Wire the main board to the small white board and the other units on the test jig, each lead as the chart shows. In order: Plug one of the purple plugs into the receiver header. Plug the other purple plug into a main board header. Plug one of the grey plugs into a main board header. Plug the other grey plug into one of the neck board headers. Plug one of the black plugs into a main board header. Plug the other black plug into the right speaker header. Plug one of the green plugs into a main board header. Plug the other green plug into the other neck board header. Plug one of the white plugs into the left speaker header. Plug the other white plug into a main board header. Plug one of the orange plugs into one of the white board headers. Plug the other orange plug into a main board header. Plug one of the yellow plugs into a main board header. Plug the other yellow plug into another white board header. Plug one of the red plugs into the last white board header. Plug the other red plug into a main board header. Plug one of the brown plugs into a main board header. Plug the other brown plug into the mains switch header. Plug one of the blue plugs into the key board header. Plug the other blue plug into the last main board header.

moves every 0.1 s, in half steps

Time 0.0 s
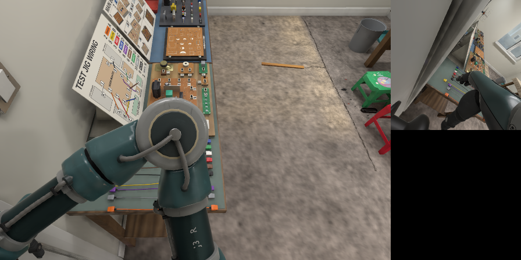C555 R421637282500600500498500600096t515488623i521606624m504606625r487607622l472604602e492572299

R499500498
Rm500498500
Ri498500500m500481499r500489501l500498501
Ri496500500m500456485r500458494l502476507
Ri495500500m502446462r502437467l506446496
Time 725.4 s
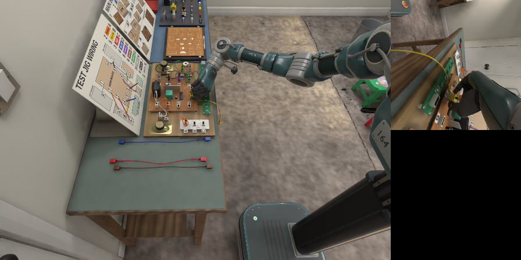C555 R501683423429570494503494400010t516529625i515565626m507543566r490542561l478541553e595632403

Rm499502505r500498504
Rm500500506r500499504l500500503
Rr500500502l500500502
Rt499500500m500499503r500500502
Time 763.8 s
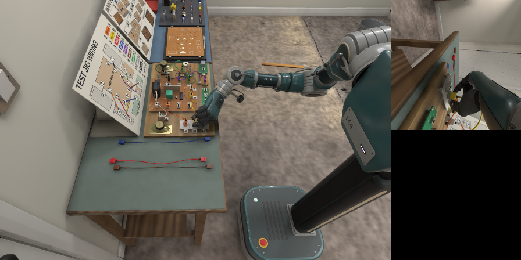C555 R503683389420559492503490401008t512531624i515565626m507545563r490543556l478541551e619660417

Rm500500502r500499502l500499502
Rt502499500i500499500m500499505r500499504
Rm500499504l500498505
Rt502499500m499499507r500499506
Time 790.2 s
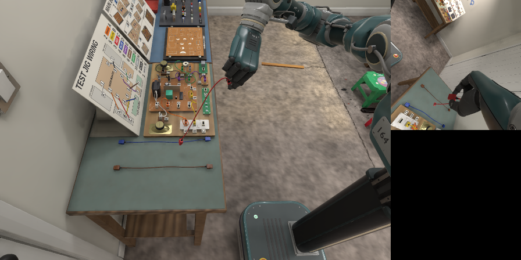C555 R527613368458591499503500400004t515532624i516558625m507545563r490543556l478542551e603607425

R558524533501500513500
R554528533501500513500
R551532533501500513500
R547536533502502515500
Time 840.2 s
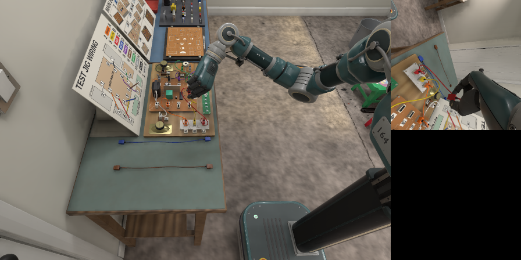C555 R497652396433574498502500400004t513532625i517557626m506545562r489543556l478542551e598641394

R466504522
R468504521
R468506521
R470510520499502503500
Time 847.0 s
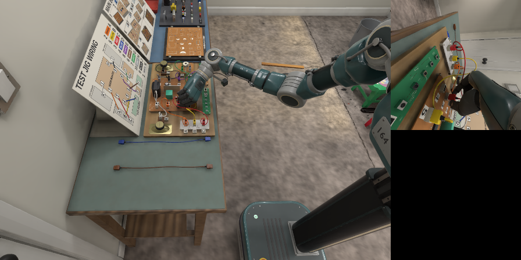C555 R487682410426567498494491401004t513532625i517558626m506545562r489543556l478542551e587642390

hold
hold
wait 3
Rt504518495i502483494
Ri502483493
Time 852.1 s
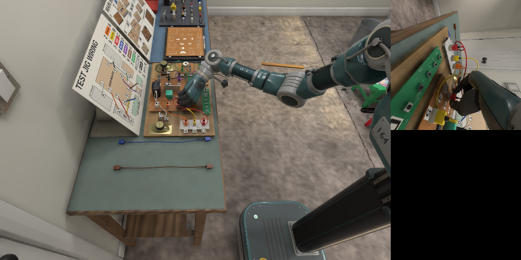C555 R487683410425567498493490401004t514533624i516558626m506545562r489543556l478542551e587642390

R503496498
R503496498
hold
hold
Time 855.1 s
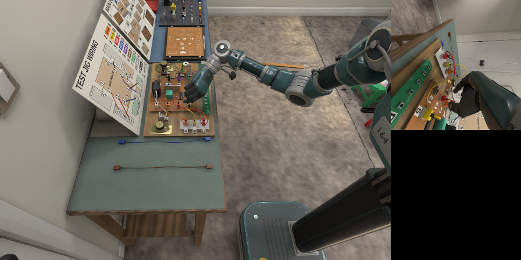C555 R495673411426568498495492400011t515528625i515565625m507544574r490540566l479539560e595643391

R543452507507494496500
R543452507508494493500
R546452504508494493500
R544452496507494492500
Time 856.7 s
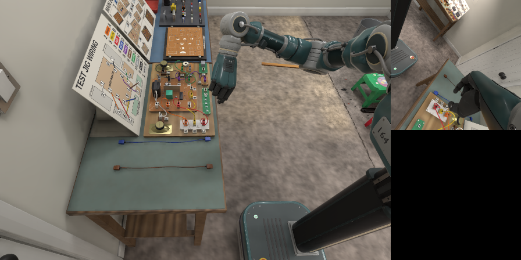C555 R523646385478598500502500400012t515528625i515565625m507544574r490540566l479539560e606627412

R494502437500500472500
R493502435499498470500e445480513
R493502435499500470500e442472515
R494508441499500470500
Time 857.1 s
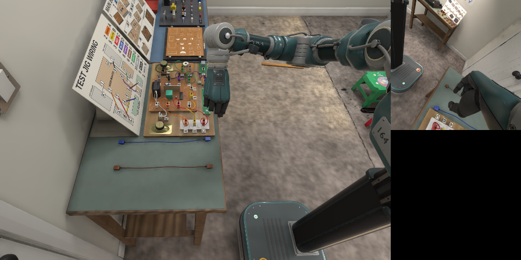C555 R522647371501600501502501400012t515528625i515565625m507544574r490540566l479539560e593622414

R493514444499500470500
R491522445500500472500e445498488
R489530449500500472500
R489540453500500472500e451506475
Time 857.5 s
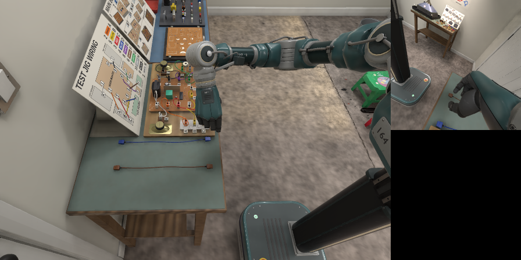C555 R520653360523597500502500400012t515528625i515565625m507544574r490540566l479539560e581623411

R489548453500500472500e453506474
R487552457501502474500
R483552459500500477500
R484552461500500477500
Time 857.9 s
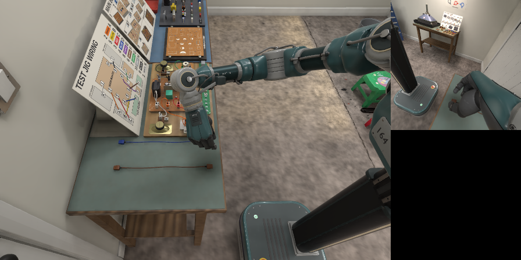C555 R517664351543590501502500400012t515528625i515565625m507544574r490540566l479539560e570626403

R486552464500500477500e456508461
R487556470500500479500
R489560476500500484500
R493556481502500487500
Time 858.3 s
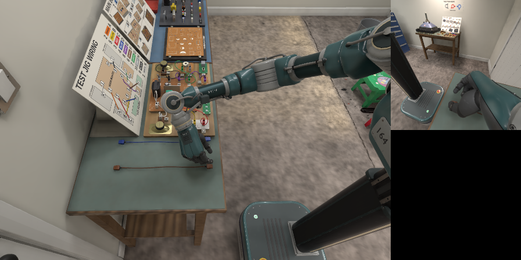C555 R515677345556583501502499400012t515528625i515565625m507544574r490540566l479539560e561629393

R494546485502500492500
R497536490500500496500
R499526494501500497500
R501516497
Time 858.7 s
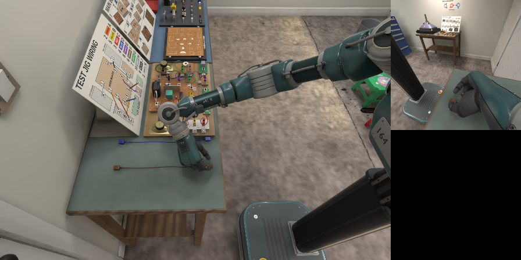C555 R514684344560580501502500400012t515528625i515565625m507544574r490540566l479539560e558630387

R501506497
hold
hold
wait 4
R502500499
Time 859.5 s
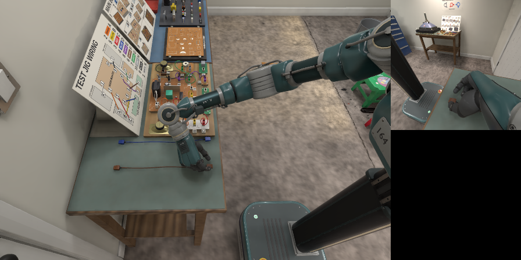C555 R514685344560580501502500400012t515528625i515565625m507544574r490540566l479539560e558630387

R502504499
R502508499
R503508501
R503506501
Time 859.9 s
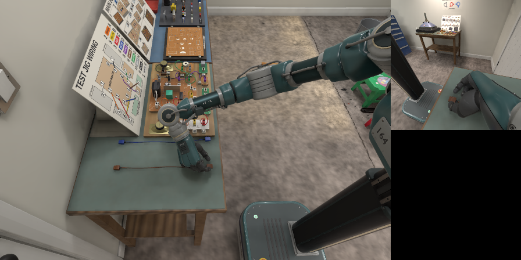C555 R514687344560580501502500400012t515528625i515565625m507544574r490540566l479539560e557630387

R503506501
R502506499
R502506499
R502508499
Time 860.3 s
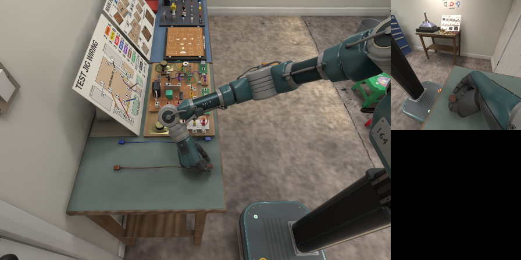C555 R514688344560580501502500400012t515528625i515565625m507544574r490540566l479539560e557631386

R503508501
R502508499
R503508498
R502506496
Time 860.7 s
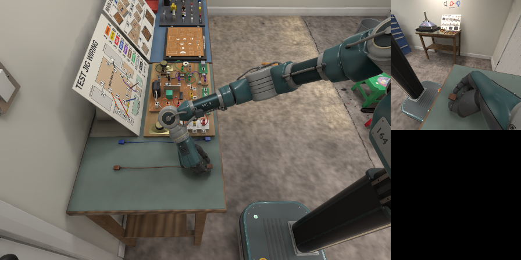C555 R514690344560580501502500400012t515528625i515565625m507544574r490540566l479539560e557631385

hold
R502498499
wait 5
Rt500504500i500498500
Rt500506500i500495500
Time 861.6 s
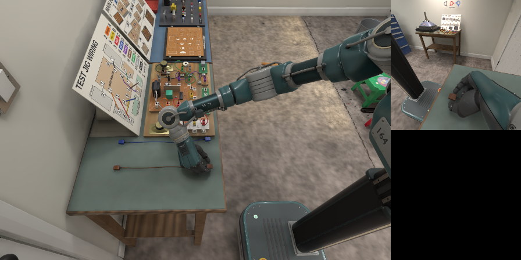C555 R514690344560580501502500400011t515529625i515565625m507544574r490540566l479539560e557631385

Rt500506500
Rt500506500i500495500
Rt500502500i500499500
Rt500505498i501495498l500500499
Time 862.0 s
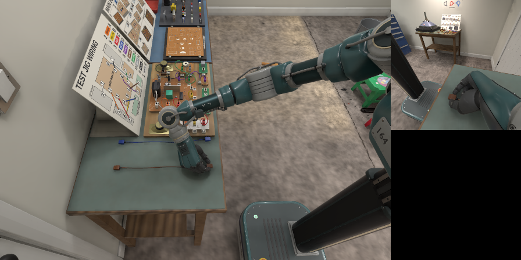C555 R514690344560580501502500400004t515533625i515562626m507544574r490540566l479539560e557631385

Rt501509497i502491497m500500497r500500497l501500497
Rt501512496i502488496
Rm500500497r500500497l501501497
Rt501512496m500500497r500500497l501500497
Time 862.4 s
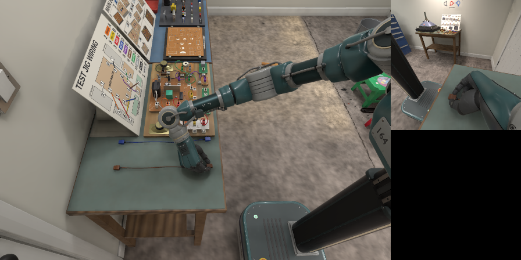C555 R514690344560580501502500400003t515534624i516560625m507544571r490540563l479539557e557631385

Rm500500497l500500498
Rm500500497r500500497l500500498
hold
Rm500500497r500501497l500501498
R505496497
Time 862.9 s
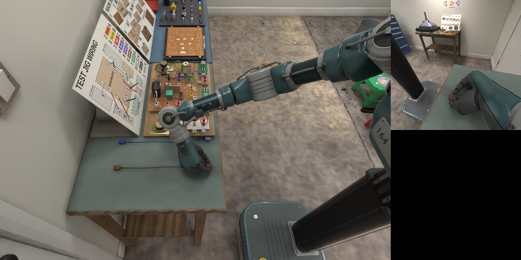C555 R514690344560580501502500400003t515535624i516560625m507544567r490540559l479540553e557631385

R508492498
R515492498m500501497r499501498l500501498
R521492500498500501500
R525494499
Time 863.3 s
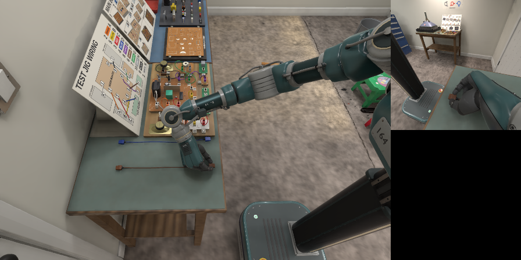C555 R516689344559580501502500400003t515535624i516560625m507545563r490541556l478541551e560631388

R527498498r500502499
R527500498501502502500
R528498500499502503500
R528498500
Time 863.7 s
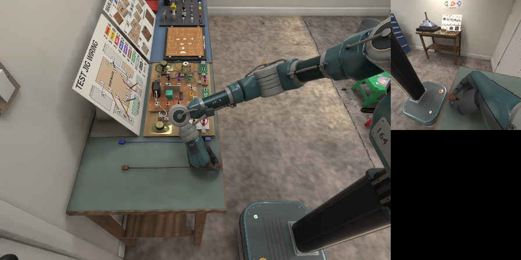C555 R522689344558581500501499400003t515535624i516560625m507545563r490543556l478541551e565632392

R528500500499500503500
R530502499500500504500
R530504499501500506500
R527506498499500510500
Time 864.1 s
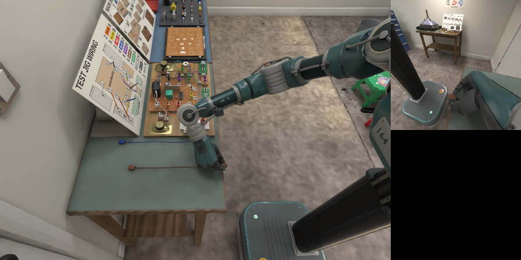C555 R528689345556583501501500400003t515535624i516560625m507545563r490543556l478541551e571633396

R526508497499500514500
R522506499501500513500
R518506499499500510500
R509504499499500505500
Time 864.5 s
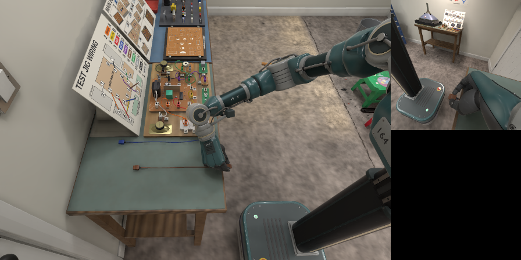C555 R532691345548588500502499400003t515535624i516560625m507545563r490543556l478541551e578633400

hold
hold
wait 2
Rt501506498i501494498
Rt500501500i500499500
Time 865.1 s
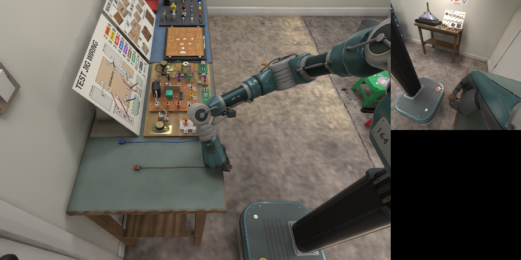C555 R532691345547588500502499400004t515534624i516561625m507545563r490543556l478541551e578633400

Rt500499500i500501500
Rt500499500i500502500
Rt500498500i500502500
Rt500498500i500502500
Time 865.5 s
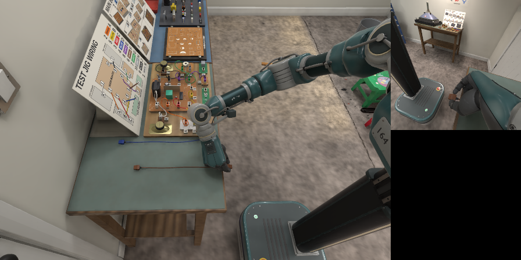C555 R532691345547588500502499400007t515532625i516563625m507545563r490543556l478541551e578633400

Rt500494500i499505500m500500502r500499502l500499502
Ri499503500m500499507r500498506l501498505
Ri499502500m500499508r500499504l500499504
Rm499499506r500497504
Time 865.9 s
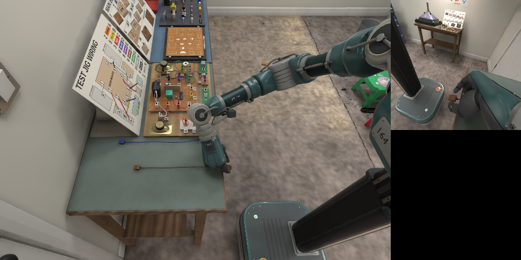C555 R532691345547588500502499400014t515527624i515567625m507544570r490541560l478540555e578633400

Rm499500505r500498504l500500502
Rm500500502
Rm500500502
Rm500500502r500500502l500500502
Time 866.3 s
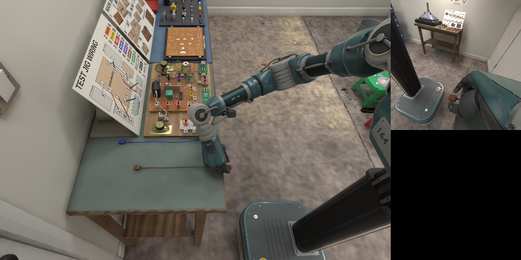C555 R532691345547588500502499400014t515526624i515567625m506543573r490539564l478540557e578633400

hold
Rr500501501
Rr500501501l501499502
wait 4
R503502498
R503506498498498501500
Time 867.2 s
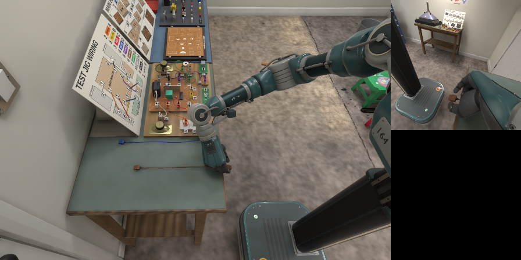C555 R532691345547588500502499400014t515526624i515567625m506543574r490540566l479539560e578633400

R502508499
R501508497497498499500
R501506497
hold
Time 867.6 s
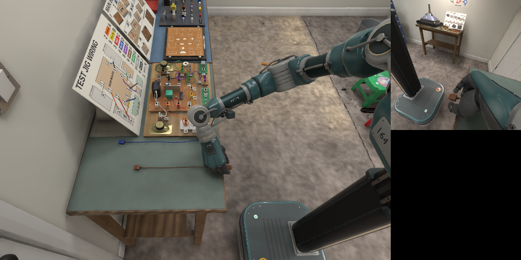C555 R532693344547588499503497400014t515526624i515567625m506543574r490540566l479539560e578633399

R502500499
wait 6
Rt500504500i500496500
Rt500505500i500495500
Rt500505500i500495500
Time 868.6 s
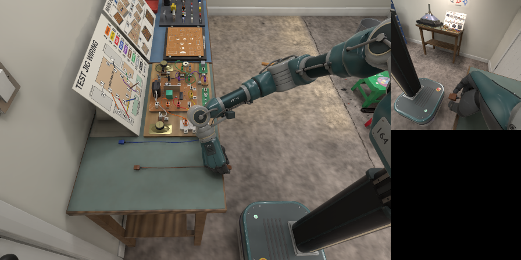C555 R532693344547588499503497400008t515530624i515563626m506543574r490540566l479539560e578633399

Rt500505500i501494500
Rt500505500i501494500
Rt500502500i500498500
Rt501504498i501495498m500500499r500500499l500500499
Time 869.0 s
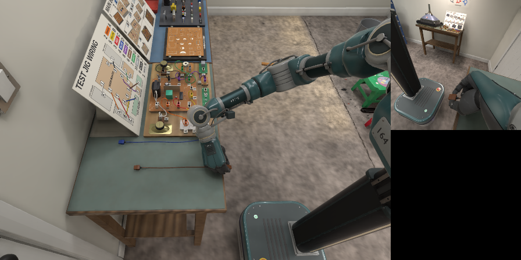C555 R532693344547588499503497400005t515532625i515561626m506543574r490540566l479539560e578633399

Rt501509497i501491497m500500497r500500497l500500498
Rt501511496i502490496l501500497
Rt501511497m500500497r500500497
Rm500500497r500500497l501501497
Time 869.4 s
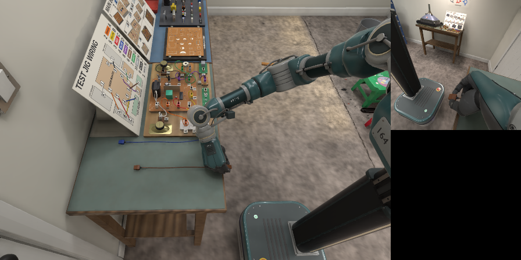C555 R532693344547588499503497400003t515533624i516559625m506544571r490540563l479539557e578633399

Ri501490497m500500497r500500497
Rm500500497r500500497l500500498
Rt501512496i501488496m500500497r500500497l500500498
Rt501514496i502486496m500500497l500500498
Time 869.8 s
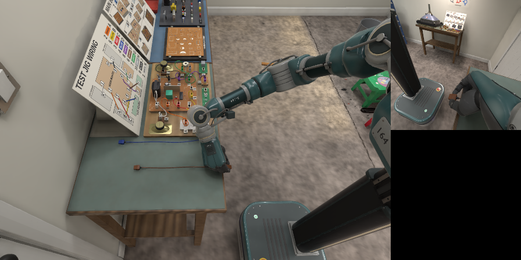C555 R532693344547588499503497400003t515533624i516559625m506544568r490540560l479539554e578633399

Ri502486495m500500497r500501498l500501498
Rm500500497r500501498l500501498
hold
Rm500501498r499501499l500501499
hold
